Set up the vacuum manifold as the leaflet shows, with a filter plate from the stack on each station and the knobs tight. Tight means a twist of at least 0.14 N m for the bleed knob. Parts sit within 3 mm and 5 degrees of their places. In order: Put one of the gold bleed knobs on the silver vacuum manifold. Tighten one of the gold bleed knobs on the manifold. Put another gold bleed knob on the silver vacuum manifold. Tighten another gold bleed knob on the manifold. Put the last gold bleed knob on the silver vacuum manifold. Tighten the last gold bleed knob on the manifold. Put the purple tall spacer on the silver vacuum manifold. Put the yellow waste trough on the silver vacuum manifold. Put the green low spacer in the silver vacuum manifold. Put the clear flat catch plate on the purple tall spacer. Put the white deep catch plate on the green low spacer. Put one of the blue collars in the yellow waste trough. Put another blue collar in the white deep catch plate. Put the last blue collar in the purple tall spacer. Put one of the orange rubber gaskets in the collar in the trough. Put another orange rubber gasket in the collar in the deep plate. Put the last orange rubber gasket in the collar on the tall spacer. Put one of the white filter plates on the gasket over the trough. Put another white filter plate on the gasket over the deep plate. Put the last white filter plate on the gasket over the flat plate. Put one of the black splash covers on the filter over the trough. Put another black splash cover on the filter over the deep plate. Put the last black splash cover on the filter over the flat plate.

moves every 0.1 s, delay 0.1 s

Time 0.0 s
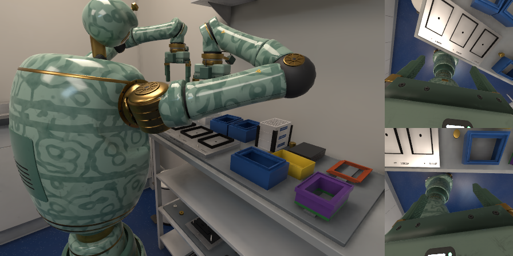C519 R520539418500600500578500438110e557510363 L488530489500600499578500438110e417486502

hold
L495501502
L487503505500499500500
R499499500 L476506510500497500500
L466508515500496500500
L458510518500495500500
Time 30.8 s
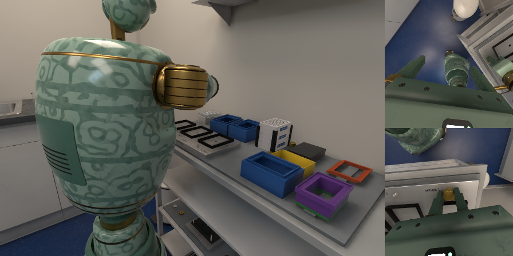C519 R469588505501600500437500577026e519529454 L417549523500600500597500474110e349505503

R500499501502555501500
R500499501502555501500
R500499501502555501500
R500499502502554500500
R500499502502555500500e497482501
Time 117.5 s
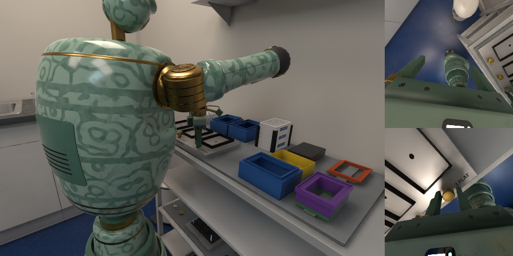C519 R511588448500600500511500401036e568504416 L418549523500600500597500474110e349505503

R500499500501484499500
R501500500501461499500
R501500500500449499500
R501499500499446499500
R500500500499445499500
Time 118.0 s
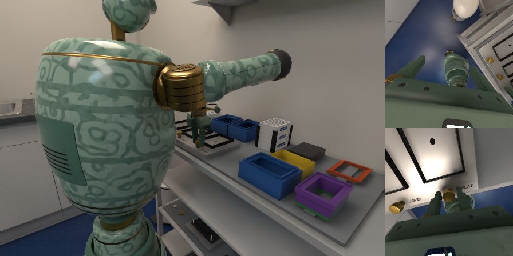C519 R511588449501600502564501423036e569506415 L418549523500600500597500474110e349505503

R499500500499444500500
R499500499499445500500e502514497
R500500500499446499500
R500500500499445499500
R500500499499445499500
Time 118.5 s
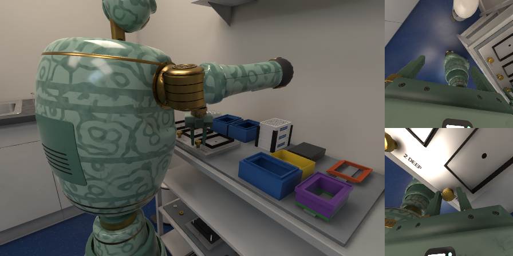C519 R511588449500600501599500517036e570512414 L418549523500600500597500474110e349505503

R500499499500444499500
R500500499500445499500
R500500500499445499500e502513498
R499500500499445499500
R500499500499445500500
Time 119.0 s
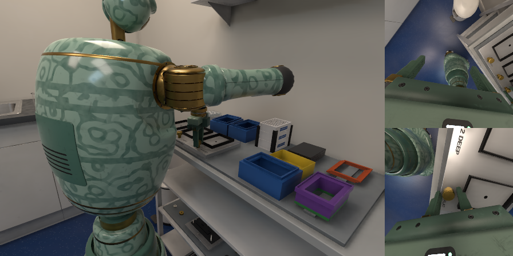C519 R511588449501600501534499594036e571518413 L417549523500600500597500474110e349505503

R500499500499446499500
R499500499500445499500
R499500499500445500500
R500500500499446500500
R500500500499445499500
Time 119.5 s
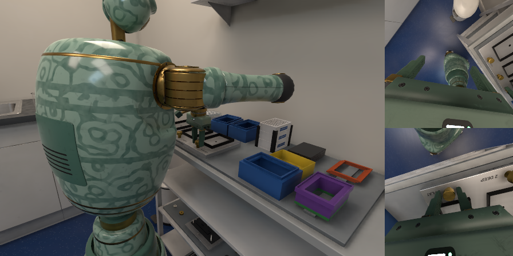C519 R511588449500600501435499576036e572524411 L418549523500600500597500474110e349505503

R500500500500446499500
R500500499500445499500e500515496
R500500499500445499500
R500500500499445500500
R500499500499445500500
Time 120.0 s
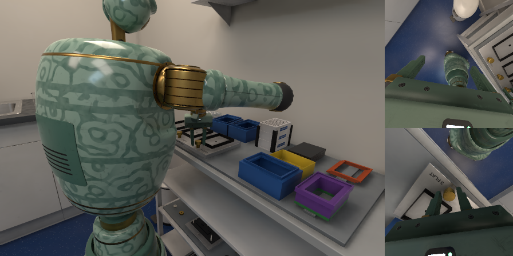C519 R511588449501600501402501483036e572530410 L418549523500600500597500474110e349505503

R499499500500445499500
R499500499500445499500
R500500499499446499500
R500500500499451500500
R500500500499457500500
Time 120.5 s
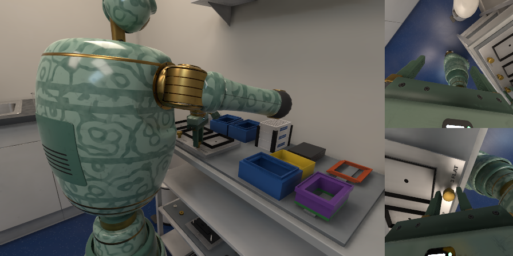C519 R511588449501600501465501406036e571536409 L418549523500600500597500474110e349505503

R499500499500462500500e495520496
R499500500500473500500e493527495
R500500499
R500500500500498499500
hold
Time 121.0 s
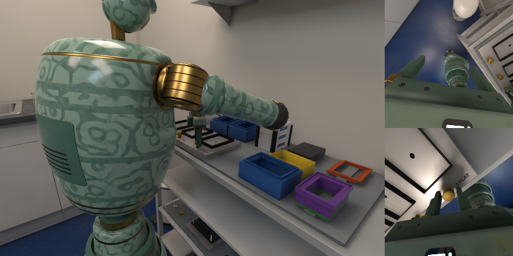C519 R511588449500600501512501401036e569545407 L418549523500600500597500474110e349505503

R500500500500500500477
hold
R500499499
hold
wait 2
R500499499500522500500
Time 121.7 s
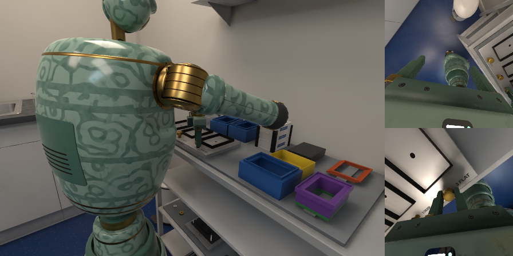C519 R511588449501600501513501401026e569545408 L418549523500600500597500474110e349505503

R500499499501545500500
R500499499501553501500e503490501
R501499499501551501500
R501499500501552500500
R501499500501552500500
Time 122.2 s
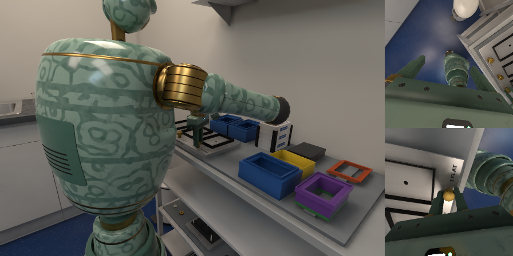C519 R511588449500600501443501418026e570540408 L417549523500600500597500474110e349505503

R501499500501552500500
R501499500501553500500
R501500500500552500500
R501500500500551500500
R501500500501552500500e501492501
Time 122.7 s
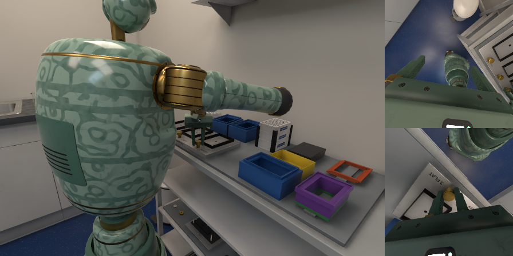C519 R511588449500600501400500503026e571533410 L417549523500600500597500474110e349505503

R501500500501552500500
R501500500501552500500
R501500500501552501500
R501500500501552501500
R501500500502552501500
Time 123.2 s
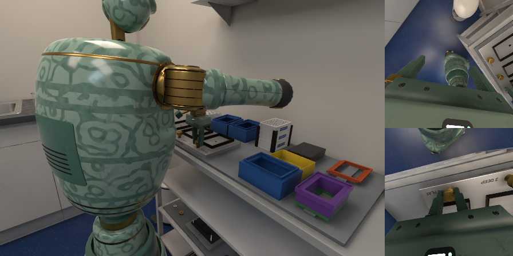C519 R511588449501600500447500585026e572527411 L417549523500600500597500474110e349505503

R501500500502552500500
R501500500502552500500
R502500500502552500500
R502500500502552500500
R502500500501552500500e500493501
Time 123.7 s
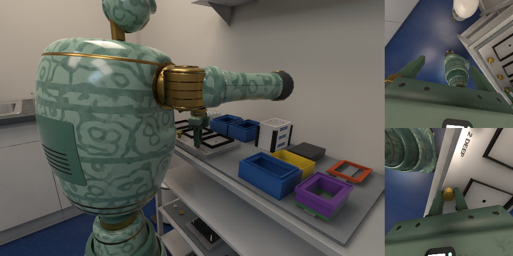C519 R511588449500600500543500590026e572522412 L417549523500600500597500474110e349505503

R502500500501552500500
R502500500501552499500
R502500500501551499500
R502500500501551500500
R502500500501551500500
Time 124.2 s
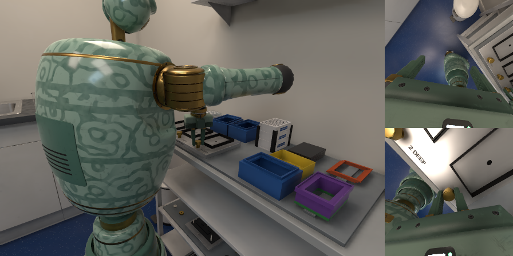C519 R511588449500600501599500513026e571516413 L417549523500600500597500474110e349505503

R502500500501552500500
R502500500501551500500
R502500500501544500500e500494500
R502500500501536500500
R502499500501529500500
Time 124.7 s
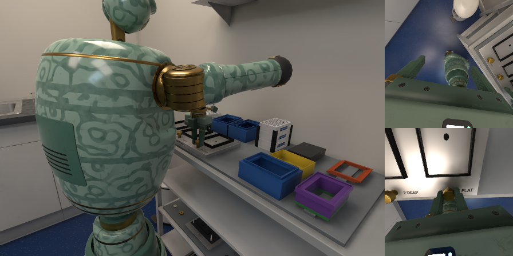C519 R511589449500600500569500428026e570511415 L417549523500600500597500474110e349505503

R502499500501524500500
R502499500502520500500
R502499500502517500500
R502499500501510500500
hold
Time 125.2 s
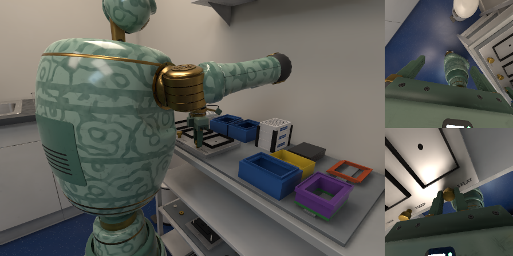C519 R511589449500600501532500405026e569509415 L417549523500600500597500474110e349505503

hold
R500500499500500500500
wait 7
R500500499500500500516
hold
hold
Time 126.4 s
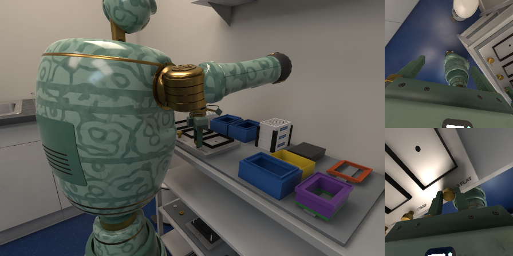C519 R511589448500600500529500404042e569509415 L418549523500600500597500474110e349505503

hold
R501490500501500500500
R502478500
R506467499
R513462496
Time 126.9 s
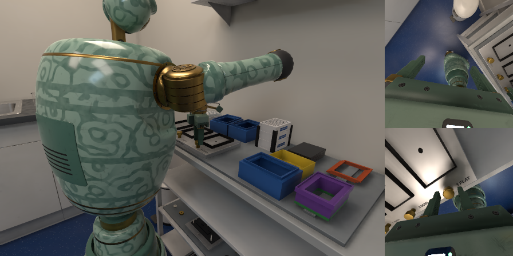C519 R511584449500600501529501404042e570505414 L418549523500600500597500474110e349505503

R529471491499498500500
R544485487499496500500
R552495483499496500500
R552499480499496500500
R550499476499496499500
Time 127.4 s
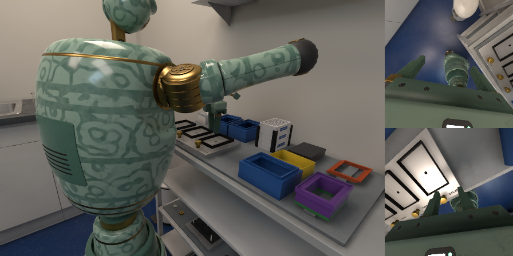C519 R529572444499600501533502406042e576501391 L418549523500600500597500474110e349506503

R550499472499496499500
R547500468499496499500
R544501465499496500513
R542500461499495500500
R538500458499494499512
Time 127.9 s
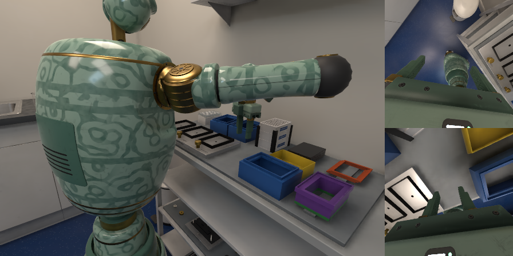C519 R555572430499600502541502409055e576511361 L418549523500600500597500474110e349505503

R534500455499495499500
R532500452499495499510
R528500450499495499500
R525500449499495499509
R524500449499495500500e471522469
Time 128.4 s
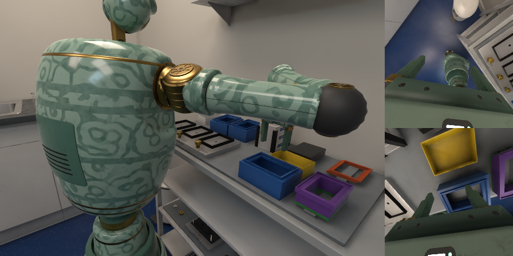C519 R574571407499600502550502413077e565524335 L418549523500600500597500474110e349505503

R523500448499496500510e471522474
R523501448499496500500e474518480
R523501448498495500510e476513482
R522503450498495499500e479514487
R519506456499496499500e483513491
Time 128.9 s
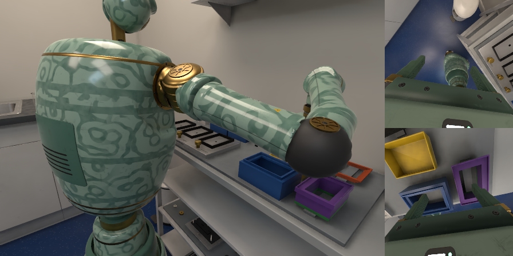C519 R588572381499600503558503418106e551534321 L418549523500600500597500474110e349506503

R512513470499498500500e488515496
R506517485
R503512494
hold
hold
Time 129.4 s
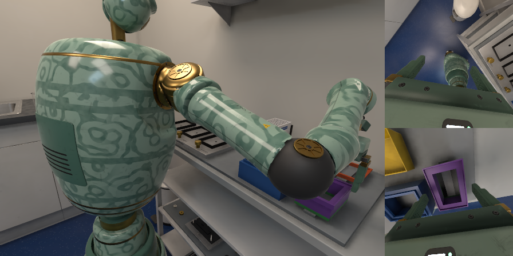C519 R595578368499600502561502421106e545541318 L418549523500600500597500474110e349505503

hold
R498506500
R496513501500500499500
R497517500
R499516499e495511501
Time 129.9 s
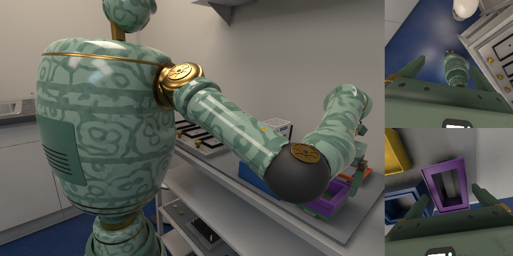C519 R594582368500600502561501421106e544542318 L418549523500600500597500474110e349505503

R499514499e496511502
R500510500e497509502
R500506500
hold
hold
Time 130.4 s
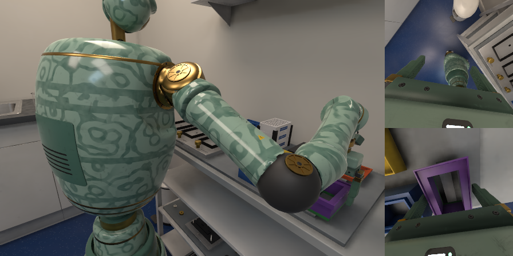C519 R594588368500600502561501421106e542547319 L418549523500600500597500474110e349505503

R500499500500500500474
hold
hold
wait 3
Re501494498
Re501485494
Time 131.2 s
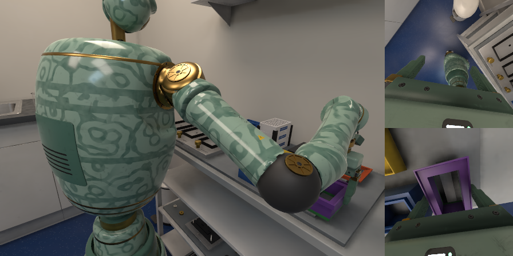C519 R594588368500600502561501421093e542547319 L418549523500600500597500474110e349505503

Re502476492
Re502473492
Re503473494
R500500500500499500500e504473496
Re503475496
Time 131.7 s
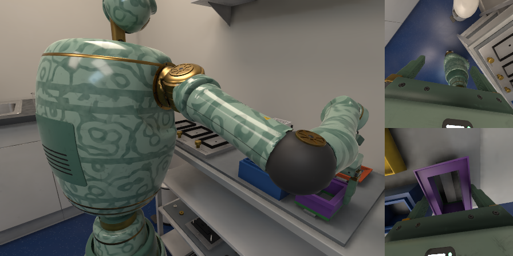C519 R594587368500600502561501420093e544535316 L418549523500600500597500474110e349506503

Re502475498
R499500500e503474499
Re504475501
Re504476502
Re503481502
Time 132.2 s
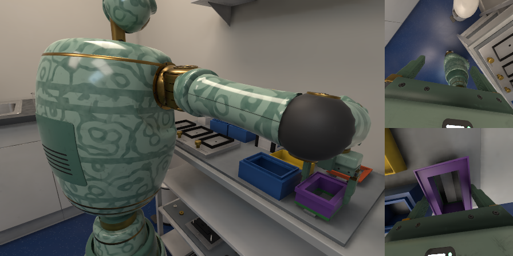C519 R594587368500600502561501421093e546521315 L418549523500600500597500474110e349505503

hold
hold
R500499500
R500491500
R500480500
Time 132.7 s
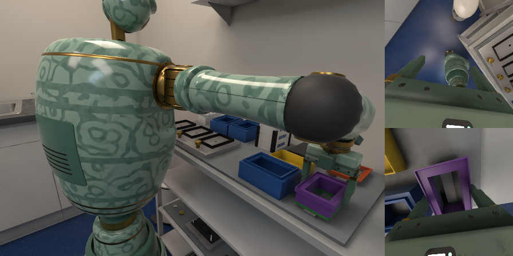C519 R594587368500600502561501421093e546516315 L418549523500600500597500474110e349505503

R499468500
R498459504
R492462517
R485472532e511494508
R480485543501500501500e517499512
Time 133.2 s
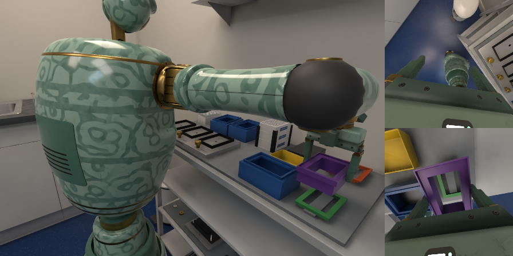C519 R592570371501600502561501421093e546511315 L418549523500600500597500474110e349505503

R477495547e522500517
R476499549e526502521
R475499549e529505526
R475499549e530508529
R475499548e531513534
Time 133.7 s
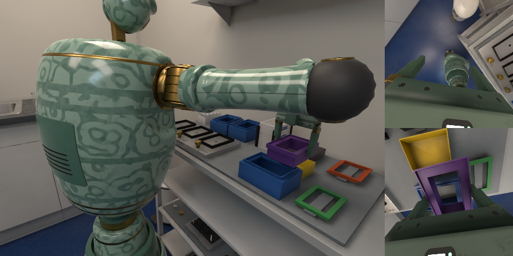C519 R579567395500600501561501421093e558512326 L418549523500600500597500474110e349505503

R474499549
R473499548
R472499547
R472499547
R472499547
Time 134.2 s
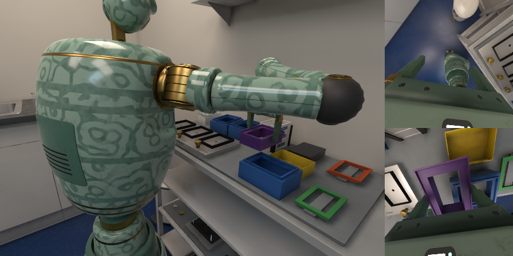C519 R564566420500600501561501421093e573520349 L418549523500600500597500474110e349505503

R473499546
R471499545
R470499545
R471499545
R471500544
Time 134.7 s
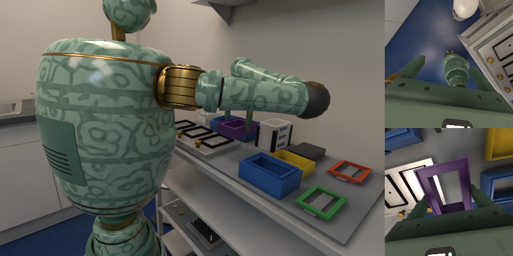C519 R547566445500600501561501421093e579526382 L418549523500600500597500474110e349505503

R471506543501500500500
R474514538
R484525524e490521525
R494531509501500500500e493527507
R499526501
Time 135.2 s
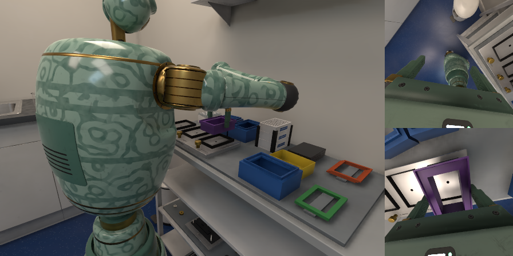C519 R532572465500600501561501421093e573531407 L417549523500600500597500474110e349505503

R500516499
R501507499
hold
hold
R500499499
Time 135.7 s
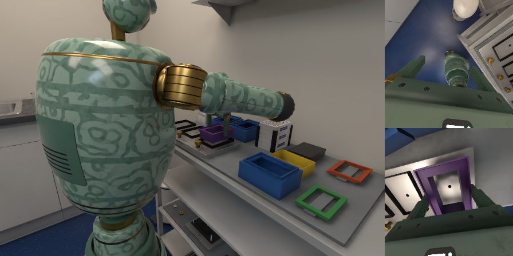C519 R532581466500600501561501421093e572537406 L417549523500600500597500474110e349505503

hold
R499501499
R499503498
R500504498
R500505499
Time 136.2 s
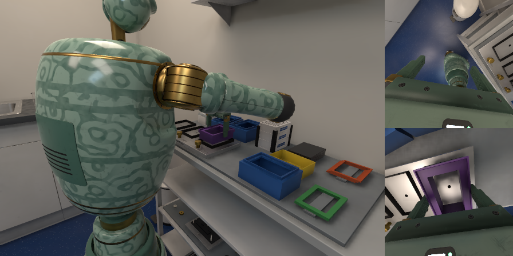C519 R532582465500600501561501421093e572538406 L418549523500600500597500474110e349505503

R499505499499501500500
R499504499
R500504500
R500504500
R500504500
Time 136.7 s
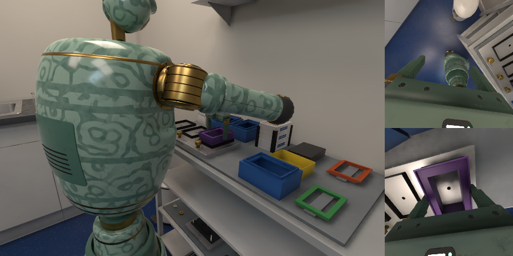C519 R532585465500600500560500420093e572539406 L418549523500600500597500474110e349505503

R500504499
hold
R500499500
R500499500
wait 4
R500500499500500500515
hold
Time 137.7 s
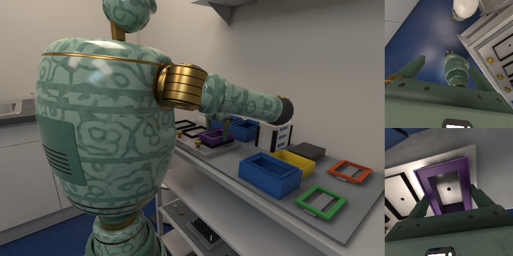C519 R532586465500600500560500420093e571540405 L418549523500600500597500474110e349505503

hold
hold
R500499500
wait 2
R500491500
R500479500
R500467499
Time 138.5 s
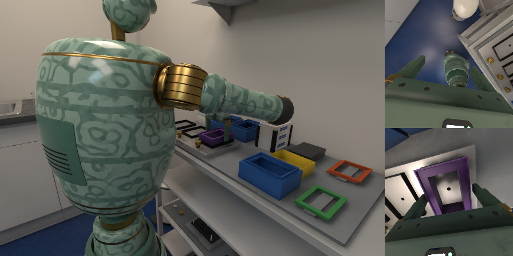C519 R532584465500600500560500420108e572539406 L418549523500600500597500474110e349505503

R501458499
R506454494500497500500
R514459487500493500500e507475486
R525474477500483500500e508491472
R535490469500472500500e508505460
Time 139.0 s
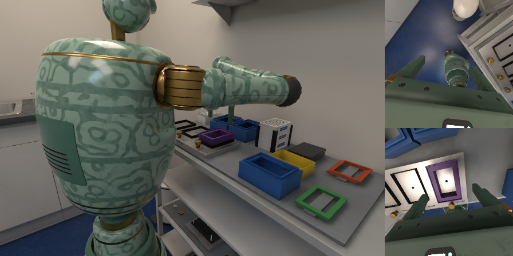C519 R535563463500600501564501423108e575524404 L417549523500600500597500474110e349505503

R539498465499469500500e506510455
R541500463499469500497
R540501463499470499500
R540501463499471499500
R541501462499470500500
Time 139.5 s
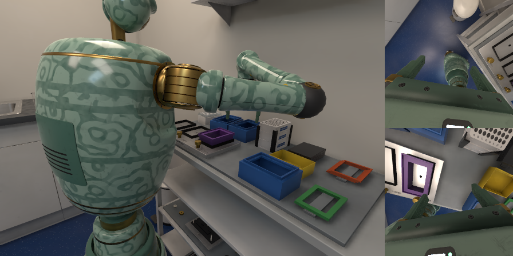C519 R556561445500600502595501469105e578527380 L418549523500600500597500474110e349505503

R541501462500470500500
R541501462500471499500
R540501463499471499497
R540502463499469499497
R538505465500469499500
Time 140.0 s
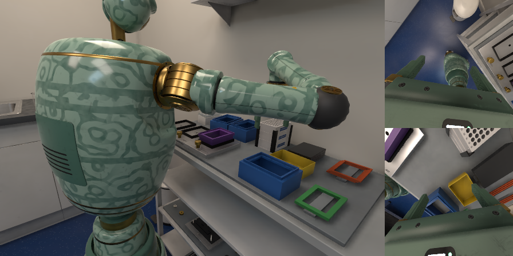C519 R579561427499600502597500525102e575526357 L418549523500600500597500474110e349505503

R529519472500478499500
R518534481500489499500
R509540491499495500500
R502538497
R499528500500500499500
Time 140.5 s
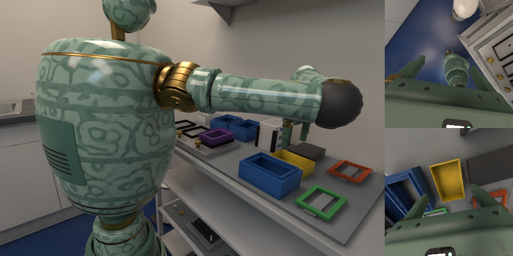C519 R593573415499600501583500556102e572522346 L417549523500600500597500474110e349505503

R499516500
R499506500
hold
hold
hold
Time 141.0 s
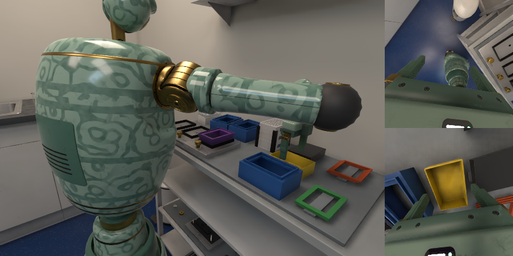C519 R593582415500600501583499556102e571523346 L418549523500600500597500474110e349505503

R500507499
R500513499
R500516500
R500515500
R500511499
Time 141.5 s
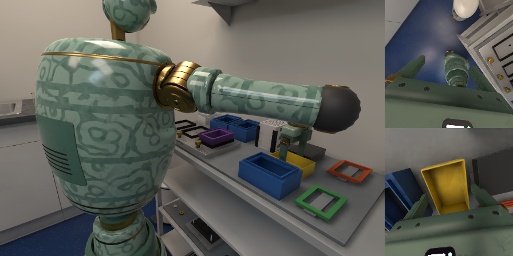C519 R594588415500600501583499556102e572524346 L418549523500600500597500474110e349505503

R500507500
hold
R499501500
R499500499500500500469
hold
